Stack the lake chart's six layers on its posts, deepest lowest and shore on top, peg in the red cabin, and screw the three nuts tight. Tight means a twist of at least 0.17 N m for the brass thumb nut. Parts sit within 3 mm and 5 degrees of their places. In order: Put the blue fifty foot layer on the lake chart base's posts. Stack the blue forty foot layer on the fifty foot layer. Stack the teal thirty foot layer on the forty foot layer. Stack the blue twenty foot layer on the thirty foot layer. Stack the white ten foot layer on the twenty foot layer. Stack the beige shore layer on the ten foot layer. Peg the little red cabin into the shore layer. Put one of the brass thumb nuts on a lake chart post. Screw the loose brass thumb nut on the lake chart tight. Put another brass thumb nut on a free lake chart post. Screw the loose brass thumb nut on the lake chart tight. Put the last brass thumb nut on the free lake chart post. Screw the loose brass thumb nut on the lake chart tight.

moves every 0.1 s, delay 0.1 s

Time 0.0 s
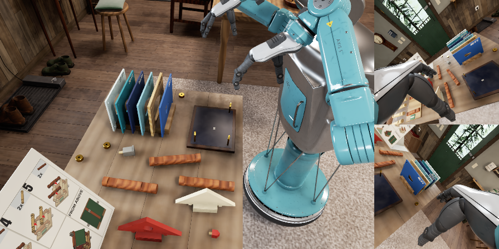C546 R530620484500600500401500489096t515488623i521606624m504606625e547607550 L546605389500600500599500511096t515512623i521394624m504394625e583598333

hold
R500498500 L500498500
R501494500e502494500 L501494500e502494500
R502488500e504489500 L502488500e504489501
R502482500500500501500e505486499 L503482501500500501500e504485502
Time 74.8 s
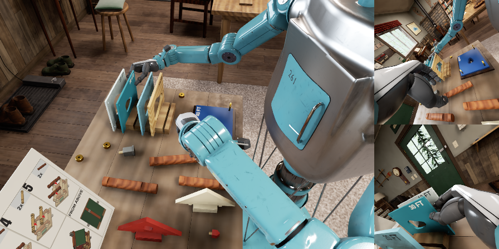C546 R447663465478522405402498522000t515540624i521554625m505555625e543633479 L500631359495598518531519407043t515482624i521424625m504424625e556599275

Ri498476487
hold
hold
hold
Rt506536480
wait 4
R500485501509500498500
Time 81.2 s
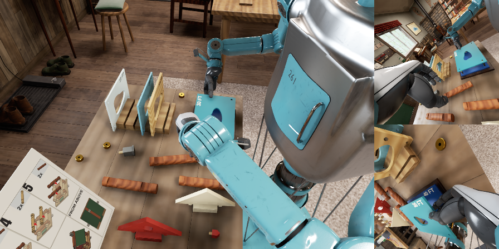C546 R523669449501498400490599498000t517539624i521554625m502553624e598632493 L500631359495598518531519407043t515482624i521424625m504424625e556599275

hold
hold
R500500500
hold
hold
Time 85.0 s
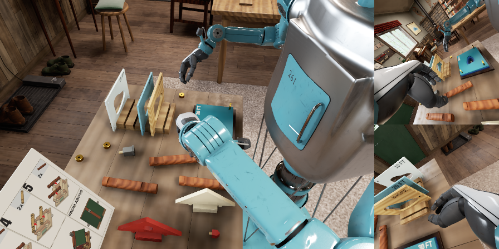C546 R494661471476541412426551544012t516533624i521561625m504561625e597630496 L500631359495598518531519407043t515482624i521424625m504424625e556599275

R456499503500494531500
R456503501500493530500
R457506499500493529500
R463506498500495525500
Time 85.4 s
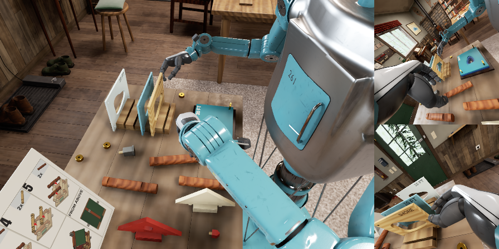C546 R475662472469528409407514535012t515533624i521561625m504561625e581640486 L500631359495598518531519407043t515482624i521424625m504424625e556599275

R472505497501496519500
R485503498501498511500
R495501499
hold
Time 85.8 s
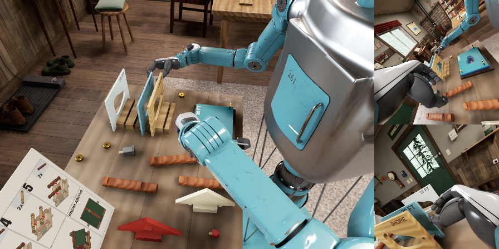C546 R467663471468523408405496532012t515533624i521561625m504561625e570643480 L500631359495598518531519407043t515482624i521424625m504424625e556599275

hold
hold
hold
hold
R499500490
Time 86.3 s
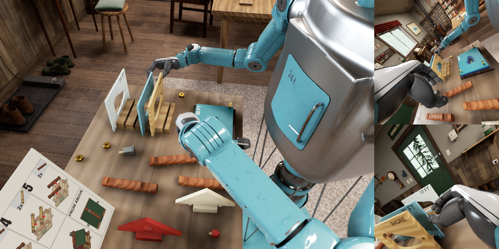C546 R467663471468523408405496532012t515533624i521561625m504561625e570643480 L500631359495598518531519407043t515482624i521424625m504424625e556599275

R497500481
R497500479499500500500
R498500482
R499500490
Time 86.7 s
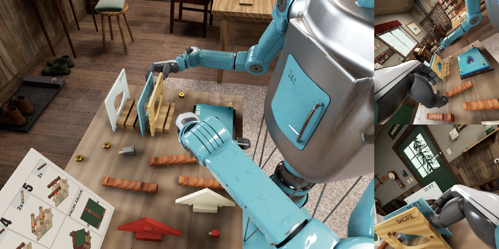C546 R466663463468522408405496532012t515533624i521561625m504561625e571644476 L500631359495598518531519407043t515482624i521424625m504424625e556599275

hold
hold
hold
R499500500500498500500t500504500i500496500m500496500
R499500501500497500500
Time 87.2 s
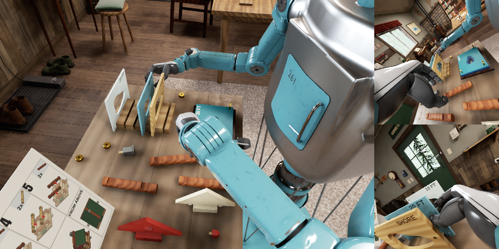C546 R466663462468522408405496532012t515533624i521561625m504561625e570644476 L500631359495598518531519407043t515482624i521424625m504424625e556599275

R499500501500497499500i500496500m500495500
R499500500500497499500t500503500i500495500m500495500
R499500500500496499500t500503500i500495500m500495500
R499500500500496500500t500499500i500495500m500501500
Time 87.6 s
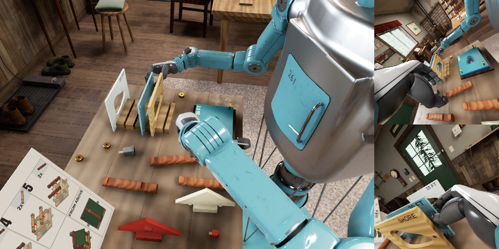C546 R466663462473522406404497527004t515537624i521556626m504556626e568643478 L500631359495598518531519407043t515482624i521424625m504424625e556599275

R499500500500497500500t500506498i500496498m500498499
R499500500500497499500t502522491i499487494m500493496
Rt504535483i498480489m501488494
Rt505537479i498477487m501487493
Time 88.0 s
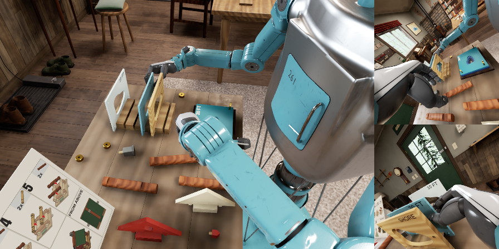C546 R465663462478523405403498522001t515538624i521553625m504554625e566642479 L500631359495598518531519407043t515482624i521424625m504424625e556599275

Rt505536480i498476487
hold
Rt506535481i498476487
hold
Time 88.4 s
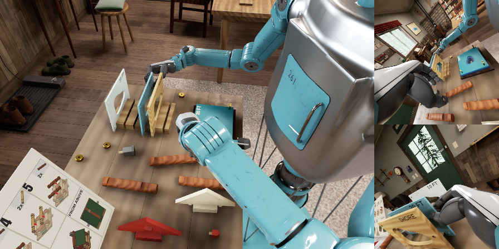C546 R465663462478523405403498522000t515539623i520553625m504554625e566642479 L500631359495598518531519407043t515482624i521424625m504424625e556599275

hold
hold
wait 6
R500484500510499498500
R500467499520499497500
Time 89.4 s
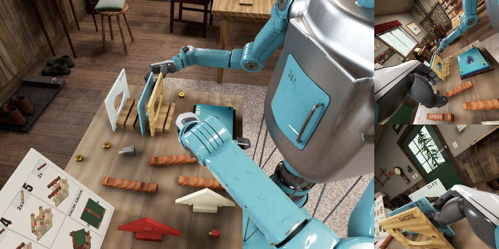C546 R465661462479528406402498522000t516539624i521553625m504554625e567641481 L500631359495598518531519407043t515482624i521424625m504424625e556600275

R500456498528500496500
R500452496532500496500
R500453494534499496500e489463540
R500456494533499495500e477464530
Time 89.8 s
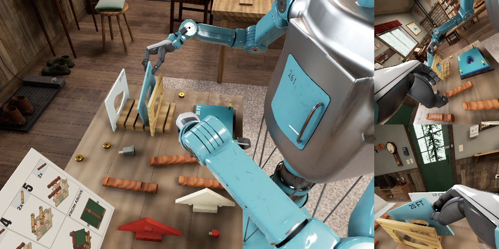C546 R465643462483568429402495519000t516539624i521553625m504554625e568628499 L501631359495598518531519407043t515482624i521424625m504424625e556599275

R499451496529500496500
R499444498523501497500
R499435499513501498500
R500428500
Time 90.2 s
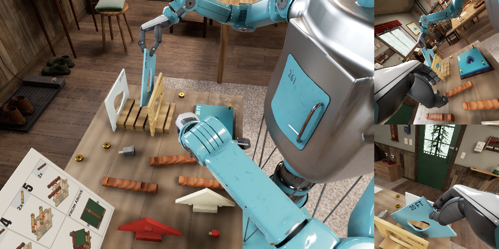C546 R465616461486589457402494519000t516539624i521553625m504554625e554611508 L500631359495598518531519407043t515482624i521424625m504424625e556599275

R500425500
R501427500498500499500
R506437500495502495500
R512453499491506488500
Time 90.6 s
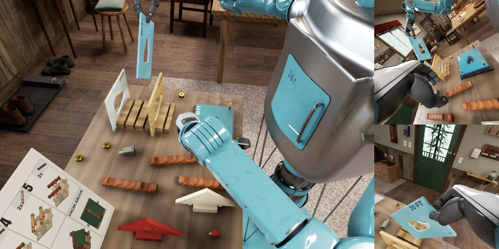C546 R466590461488588455402498520000t516539624i521553625m504554625e543595510 L500631359495598518531519407043t515482624i521424625m504424625e556599275

R521486497484511479500
R528517496479514471500
R532534496476516468500e524506512
R534538496476517467500e530511513
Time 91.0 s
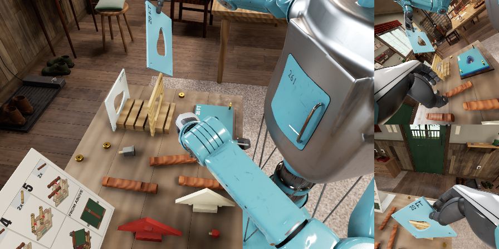C546 R478592459508572431415542533000t516539624i521553625m504554624e545594512 L500631359495598518531519407043t515482624i521424625m504424625e556599275

R536542495478515469500e529527505
R536547494480514472500e529544495
R537553494481514473500e535551489
R539558494482513474500e546544491
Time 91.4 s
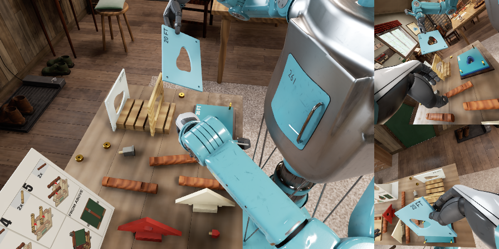C546 R494611455515541410450582529000t516539624i521553625m504553624e559610510 L500631359495598518531519407043t515482624i521424625m504424625e556599275

R540561493482512475500e553539488 Le499496499
R541560492483512476500
R540557492486510479500
R538554492489508483500
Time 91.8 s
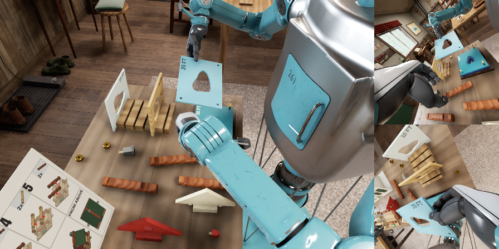C546 R511635452507512401485598511000t517539624i521553625m504553624e582626503 L500631359495598518531519407043t515482624i521424625m504424625e556598274

R533550493492506488500
R526546495495504492500
R517540497497502496500
R508533498
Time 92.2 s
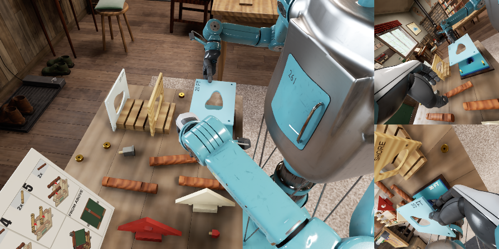C546 R523655449501502400499600502000t517539624i521553625m504553624e596631495 L501631359495598518531519407043t515482624i521424625m504424625e556598274

R503521499500500499500
hold
R500501500
hold
